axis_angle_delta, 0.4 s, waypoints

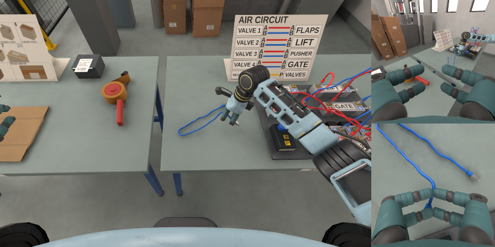R 534 -171 895, 7 14 -99, 91 -41 0, 0, tips 19 -7 109, 19 8 108, -19 6 105, -19 -5 105. L 374 401 1164, 67 -71 -21, -73 -68 1, 26, tips 19 21 109, 19 -21 109, -19 -21 109, -19 21 109. Base. Head 0 57. Camera 123 2 1478, 54 0 -84, 0 -100 0

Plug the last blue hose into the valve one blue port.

right position: -0.3 -0.5 -0.6; rotation: -0.86 0.50 -0.11 0.9; thumb: 0.0 0.9 -0.7; index: 0.0 -1.3 -1.1; middle: 0.0 -0.7 -0.6; ring: 0.0 0.6 -0.5
left position: 0.0 0.0 0.0; rotation: -0.62 -0.31 -0.72 0.9; gripper: 2.7; thumb: 0.0 0.1 0.0; index: 0.0 -0.1 0.0; middle: 0.0 0.0 0.0; ring: 0.0 0.0 0.0
base: 0.0 0.0 0.0
head: -0.1 -0.1
